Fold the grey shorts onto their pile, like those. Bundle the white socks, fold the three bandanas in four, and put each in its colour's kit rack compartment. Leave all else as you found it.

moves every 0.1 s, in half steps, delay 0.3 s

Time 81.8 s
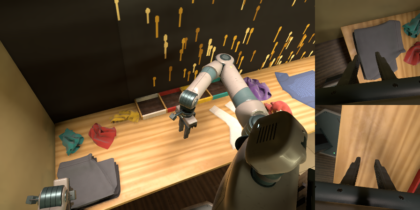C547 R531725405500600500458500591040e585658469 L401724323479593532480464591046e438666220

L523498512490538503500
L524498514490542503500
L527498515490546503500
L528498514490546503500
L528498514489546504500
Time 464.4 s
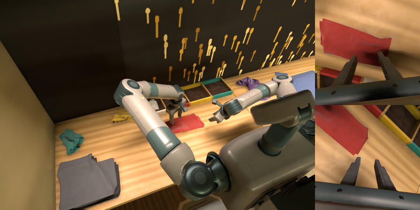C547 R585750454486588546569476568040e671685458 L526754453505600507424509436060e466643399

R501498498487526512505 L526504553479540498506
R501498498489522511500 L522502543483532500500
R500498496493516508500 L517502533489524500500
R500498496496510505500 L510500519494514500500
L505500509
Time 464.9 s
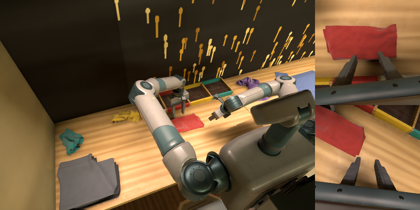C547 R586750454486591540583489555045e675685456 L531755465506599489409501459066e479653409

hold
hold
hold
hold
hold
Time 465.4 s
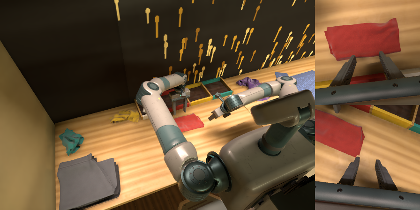C547 R586750454485591538586493550045e676686456 L533756469505599484406500467066e486658413

L499506497504500501500
L499516497506502502500
L501532498509502504500
L503544499512502503500e502516501
L504554500516500504500
L504556500516500504494
L503548499514500503500
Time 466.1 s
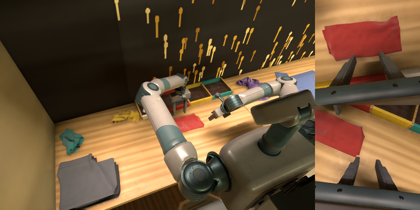C547 R586750454485591538586493550045e676686456 L533759469504599487405500468066e486659413

L501536496511500504500
L501522498
hold
R499498497
hold
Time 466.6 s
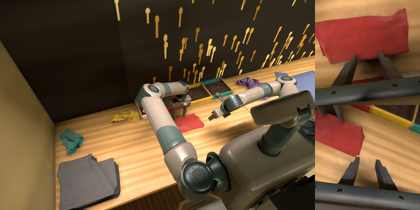C547 R586750454485591538586493551045e676686456 L534769469501600496405500468060e486662413

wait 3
L498498495
hold
L497498497
hold
hold
L499502497
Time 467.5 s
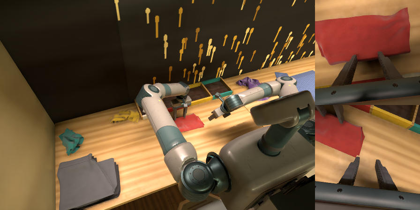C547 R586750454485591538586493551045e676686456 L534770469501600497405500468060e486662413

L500512496
L500520496
L500526496
L499522497
L499516497
L499510497
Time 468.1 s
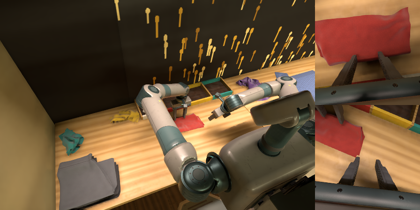C547 R586750454485591538586493551045e676686456 L534771469501600497405500468060e486663413

L499508497
hold
hold
L499506497500500500494
R498498499
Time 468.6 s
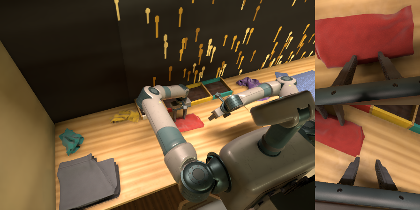C547 R586750454485591538586493551045e676686456 L534774469501600497405500468060e486666413

hold
L500504496
L500504496500500500493
hold
hold
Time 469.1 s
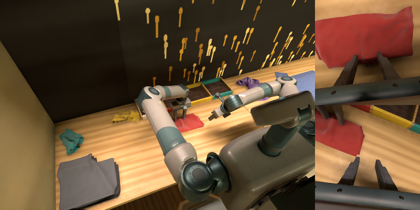C547 R586750454485591538586493551045e676686456 L534774469501600497405500468054e486666413

hold
L498504495498500499494
hold
hold
hold
L499504497500500500494
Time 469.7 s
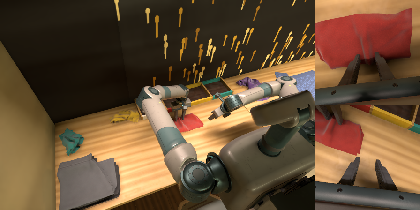C547 R586750454485591538586493551045e675686456 L534774469501600498405500468041e486666413

hold
hold
hold
L500504496500500500494
hold
hold
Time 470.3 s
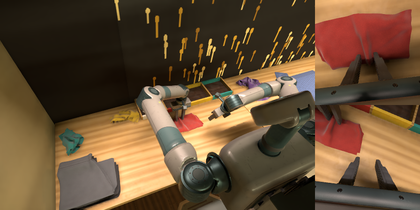C547 R586750454485591538586493551045e675686456 L534774469501600497405500468035e486666413

hold
L498506495500500500494
hold
L498504495
hold
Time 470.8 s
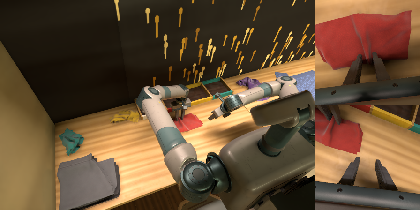C547 R586750454485591538586493551045e675686456 L534774469501600498405500468030e486666413

L500504496498500499494
hold
hold
hold
L500504496500500500493
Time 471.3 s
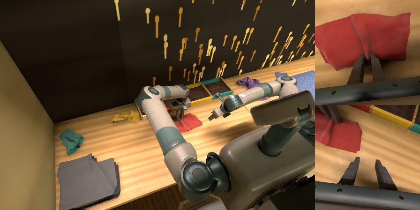C547 R586750454485591538586493551045e675686456 L534774469501600498405500468018e486665413

hold
hold
hold
L498506495498500499497
L498504495498500499504
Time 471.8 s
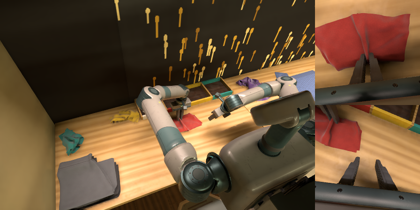C547 R586750454485591538586493551045e675686456 L534774469501600498405500468011e486666413

hold
L497504497500500500490
hold
hold
L500506496
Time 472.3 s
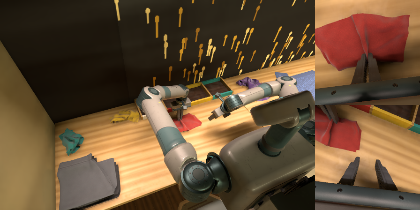C547 R586750454485591538586493551045e675686456 L534774469501600497405500468003e486666413

hold
L500504496
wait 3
R488500493498502499500
R472504489496502500500
R454508481492504499500
R438510477487508499500e426512518
R422516473486510499500e408514519
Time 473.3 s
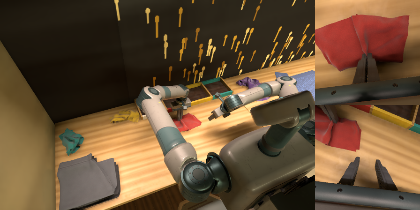C547 R585750454485592537586493550045e674687457 L534774469501600498405500468003e486666413

R412520471484510498500
R407522469484510498500
R406524471483510500491
R402526472484510498500
R396528474484508498500
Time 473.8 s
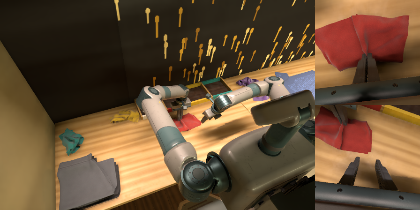C547 R570753449489595529589497546045e657690460 L534774469501600498405500468003e486665413

R395532477484506496500
R403536483486504497500e404522492
R429544493490504498500
R458550503
R480550507
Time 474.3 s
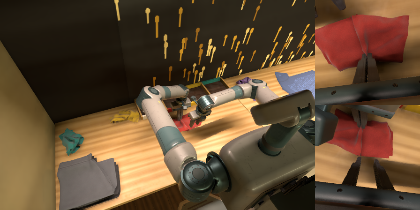C547 R553759445492598520591499541036e640694460 L534774469501600498405500468003e486665413

R491546505
R497532503500500500500
hold
hold
hold
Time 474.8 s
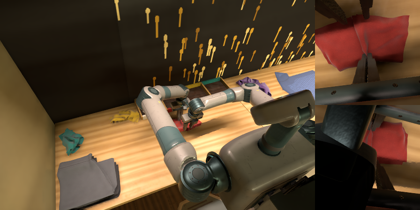C547 R545769446493598516592500540036e631700458 L534774469501600498405500468003e486665413

hold
R498502499
R498510499
R497518501
R499522502
R499520502
R499514502
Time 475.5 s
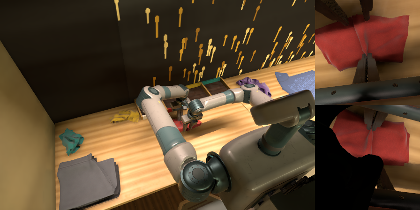C547 R545771446493598516592500540036e631701457 L534774469501600498405500468003e486665413

R500510500
R500506500
R500506500
hold
R500506500500500500494
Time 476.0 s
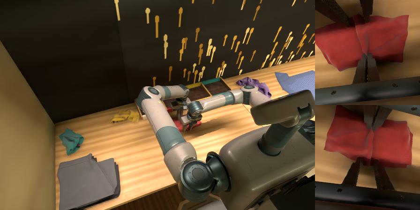C547 R545774447493598516592500540036e631703457 L534774469501600498405500468003e486665413

R501504498
hold
hold
R499504497499500502494
hold
R499502497
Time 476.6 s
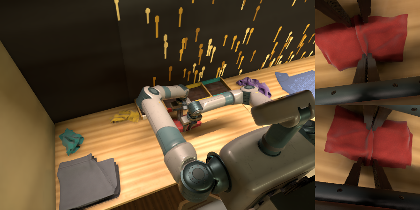C547 R545774447493598517592499539030e631703457 L534774469501600498405500468003e486665413

hold
R499504497500500500493
hold
hold
R501502498
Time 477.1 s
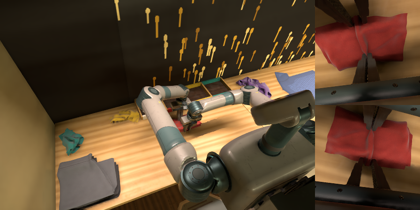C547 R545774447493598516592500539024e631703457 L534774469501600498405500468003e486665413

R501502498500500500494
hold
R501504498
hold
R501504498500500500496
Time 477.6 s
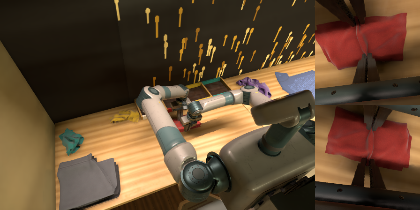C547 R545774447493598517592500539012e631703457 L534774469501600498405500468003e486665413

hold
hold
hold
hold
hold
hold
R501502498
hold
R501504498
hold
hold
hold
hold
hold
hold
hold
hold
hold
hold
hold
hold
hold
R501502498
hold
R501504498
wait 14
R503502499
hold
R503504499
R501504498
hold
hold
hold
hold
hold
hold
hold
hold
hold
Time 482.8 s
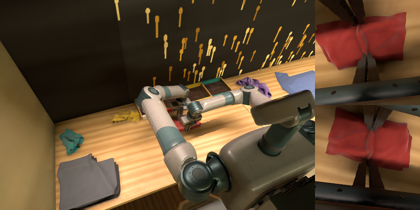C547 R545774447493598516592500539007e631703457 L534774469501600498405500468003e486665413

hold
hold
R501502498
hold
R501504498
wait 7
R501498498
hold
hold
R500500500500500500495
R500500500500500500497
R500500500500500500504
hold
hold
hold
hold
R499500497500500500495
hold
hold
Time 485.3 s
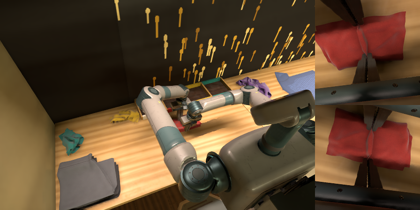C547 R545774447493598516592500539004e631703457 L534774469501600498405500468003e486665413

hold
R501500498
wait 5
R501492498 L499494497
R503484499 L499482497
R503468499 L501466498
R503450499 L501450498
R501436496 L503438497
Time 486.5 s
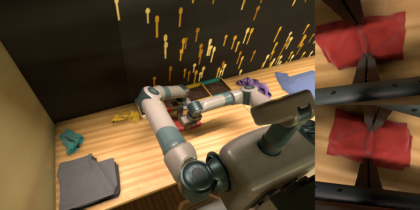C547 R545774447493598516592500539002e631703457 L534774469501600498405500468003e486665413

R501426496 L501430496e496458499
R501420498500496500500 L501424498498496499500
R502416501500492500500 L498418499498490499500
R505412504500486500500 L496414500498486499500
R507410505500484500500 L494410500499482502500e493448491
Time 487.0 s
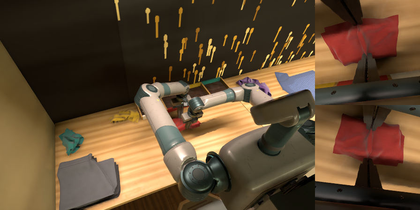C547 R545763447493598516592500539002e631697459 L534764469501600497405500468003e484657412

R510412508498480499500e510440517 L493414501499480502500e497448492
R513418511499480497500e513442516 L494420500500480500500e497452492
R512432513499478497500e518448514 L494434500500478500500
R512446513500476500500 L494448500500474500500
R512458513500472500500 L494460500500468500500
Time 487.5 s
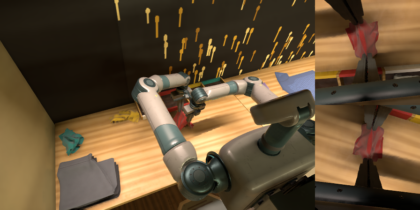C547 R546748448491598516588500547002e632689461 L533749470501600497409500459003e483649410

R511468515500466500500 L494470498498464499500
R512474518500464500500 L494474500498462499500
R512478520500462500500 L492476499498460499500
R513480522500462500500 L490478498500460500500
R512482524500462500500 L490480498500460500500e498484495
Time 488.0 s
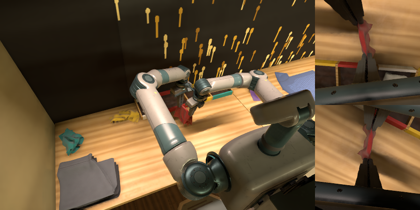C547 R548737451489599513579500562002e636680464 L532739470502600497418500443003e482642409

R511484526500462500500 L491484496500460500500
R511484526500462500500 L493484497500460500500
R512486524500462500500 L494486498500460500500
R511488526500462500500 L494488498500460500500
R509490525500462500500 L494490498500460500500
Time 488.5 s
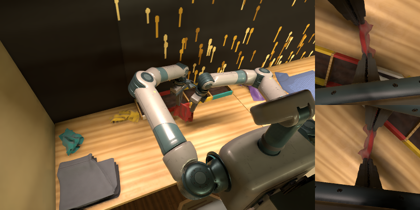C547 R550734456486599510560500580002e642677464 L531735470503600497436500423003e480639407

R507492525500460500500 L497490497500458500500e504490500
R507492525501460498500 L497492497500458500500e506488500
R507494525501462498500 L500492496500460500500
R507494525502462501500 L500494496500460500500
R506494524502462501500 L501494496500460500500
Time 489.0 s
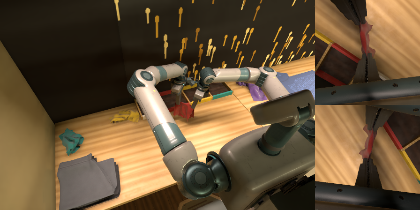C547 R552732461484599506538501593002e647675464 L530733470504600498459500409003e480636406

R505494526502462501500 L500494496500460500500
R505494526500462500500 L502496494500460500500
R503496525500462500500 L502496494500460500500e506492500
R503496525500462500500 L502496494500458500500
R502496527501462498500 L502496494501458498500
